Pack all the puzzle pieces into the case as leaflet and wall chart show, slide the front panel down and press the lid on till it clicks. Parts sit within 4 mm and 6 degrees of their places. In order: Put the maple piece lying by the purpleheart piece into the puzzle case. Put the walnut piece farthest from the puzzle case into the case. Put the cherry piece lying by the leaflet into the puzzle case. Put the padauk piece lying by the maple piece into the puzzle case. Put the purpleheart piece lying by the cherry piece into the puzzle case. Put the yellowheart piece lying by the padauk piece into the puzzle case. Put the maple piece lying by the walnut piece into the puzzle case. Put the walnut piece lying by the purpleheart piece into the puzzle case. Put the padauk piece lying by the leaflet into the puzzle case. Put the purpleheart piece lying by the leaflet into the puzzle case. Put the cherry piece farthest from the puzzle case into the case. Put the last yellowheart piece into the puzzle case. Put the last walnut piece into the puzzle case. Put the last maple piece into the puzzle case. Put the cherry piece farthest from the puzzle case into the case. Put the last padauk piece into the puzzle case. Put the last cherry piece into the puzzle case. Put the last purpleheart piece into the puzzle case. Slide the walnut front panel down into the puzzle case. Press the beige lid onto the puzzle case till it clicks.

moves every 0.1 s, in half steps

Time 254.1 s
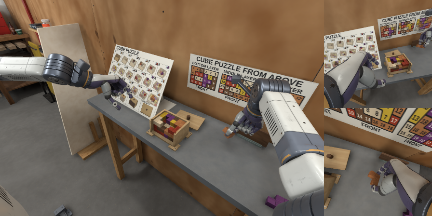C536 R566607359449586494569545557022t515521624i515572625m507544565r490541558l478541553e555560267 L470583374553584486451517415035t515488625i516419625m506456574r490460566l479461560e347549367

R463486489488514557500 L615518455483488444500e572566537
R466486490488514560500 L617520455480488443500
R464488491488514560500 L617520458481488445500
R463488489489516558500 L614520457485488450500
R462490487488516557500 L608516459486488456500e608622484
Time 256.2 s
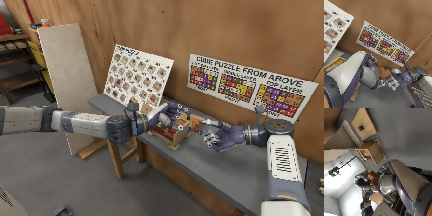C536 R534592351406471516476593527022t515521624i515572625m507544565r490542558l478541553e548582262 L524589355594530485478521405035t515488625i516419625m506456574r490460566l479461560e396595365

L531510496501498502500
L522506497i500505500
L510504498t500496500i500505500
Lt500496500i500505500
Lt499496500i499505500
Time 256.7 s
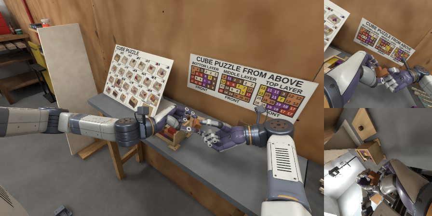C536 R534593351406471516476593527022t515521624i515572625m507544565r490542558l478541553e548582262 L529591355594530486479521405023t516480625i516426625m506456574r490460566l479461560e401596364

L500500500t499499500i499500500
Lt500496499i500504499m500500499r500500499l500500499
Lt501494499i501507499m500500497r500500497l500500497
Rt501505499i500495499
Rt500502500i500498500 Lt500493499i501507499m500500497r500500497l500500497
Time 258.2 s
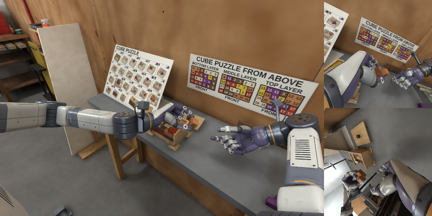C536 R549595344400496502497593536032t515514624i515579625m507544574r490542564l478540558e551572266 L526592359589542484473521406022t515478625i515428625m507456565r490458558l479459553e399591368

R520482455522478451500r500500502e537482441 L471506542515512546500e482408554
R514480454522478451500r500499501l501499501 L471506542517512552500e489400551
R508478455522478451500r500499502 L472504541518512553500e502402542
R504478456521478449500r500499501 L476506539518514553500e508410533
R502478457522478451500 L477506538516514555500
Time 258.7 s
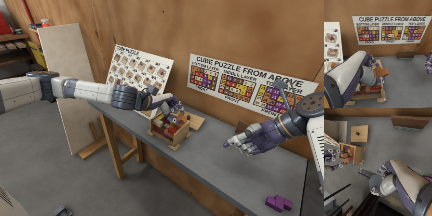C536 R552592332410542486528578556032t515514624i515579625m507544574r490540566l479539559e560568249 L517596369559579485454519413022t515478625i515428625m507456565r490458558l479459553e397568379

R500478458522478451500 L477506538516512555500
R498480458522478451500 L476508536518512553500
R496478456522478451500 L476510539518514553500
R495478455522478451500 L476512539517514552500
R494478453522478451500 L476514536515510546500e533460502
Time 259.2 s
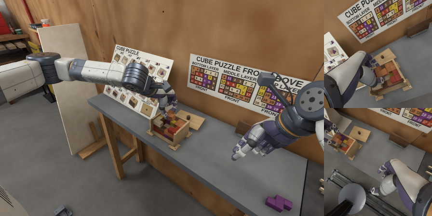C536 R553588320442580484544547576032t515514624i515579625m507544574r490540566l479539559e564565232 L509599380515599495438505421022t515478625i515428625m507456565r490458558l479459553e404553382

R493478451522478451500 L478520532512508538500e529472499
R493478449522476451500 L486528522509506523500e514488500
R494478446520476452500 L494532512505502511500e509504499
R494480446520480455500 L498520504502500503500
R496480445519482457500
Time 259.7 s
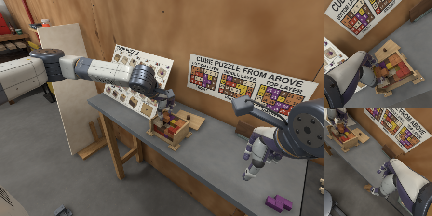C536 R553583307485599494540512591032t515514624i515579625m507544574r490540566l479539559e564560212 L506605384500600500435500424022t515478625i515428625m507456565r490458558l479459553e408550382

R496484449515484465500
R496488459510488476500 L501500497500500500500
R498492477505494487500
R500498493 L501502502
hold
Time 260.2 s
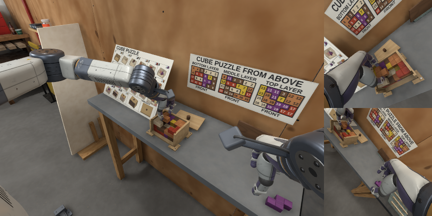C536 R553580300501600500534500594032t515514624i515579625m507544574r490540566l479539559e562556199 L506605384500600500435500424022t515478625i515428625m507456565r490458558l479459553e408550382

hold
L498504501
L498508501
L498512501
L498514501
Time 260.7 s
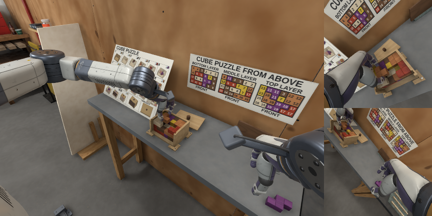C536 R553581300501600500535500594032t515514624i515579625m507544574r490540566l479539559e562556199 L506607384500600500435500424022t515479625i515428625m507456565r490458558l479459553e408551382

hold
L500506500
hold
L500500500
hold
hold
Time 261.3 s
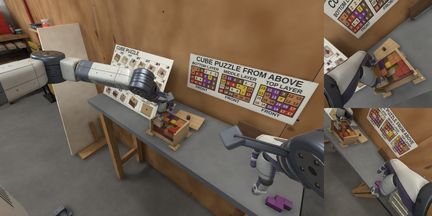C536 R553581300501600500535500594032t515514624i515579625m507544574r490540566l479539559e562556199 L506608384500600500435500424022t515478625i515428625m507456565r490458558l479459553e408552382

Lt500496499i500503499
L500498500t500499500i500500501
Lt500502500i500498500
L500494500t500504500i500496500
L500484500t500504500
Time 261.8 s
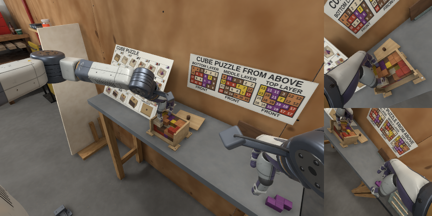C536 R553581300501600500535500594032t515514624i515579625m507544574r490540566l479539559e562556199 L506607384500600500435500424026t515481625i515424626m507456565r490458558l479459553e408552382

L500470500t500504500m500500501r500500501l500500501
L500460500t500502500m500500505r500500502l500501502
L500460500m500500506l501503503
L500474500m500500506r500503504l500502503
Lm500500504r500502504l500501503
